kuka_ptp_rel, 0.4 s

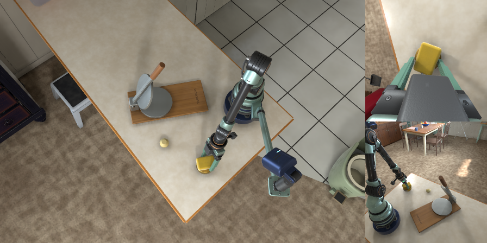R joints -61 13 144 5 34, 161 294 51, 15 28 -95, 48 -86 -17, 63. Camera 291 660 1366, -1 -38 -92, -100 -6 3

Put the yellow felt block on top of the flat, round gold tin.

PTP_REL {A1 0.07, A2 0.26, A3 -0.13, A4 -0.08, A5 -0.07}
GRIP(80.0)
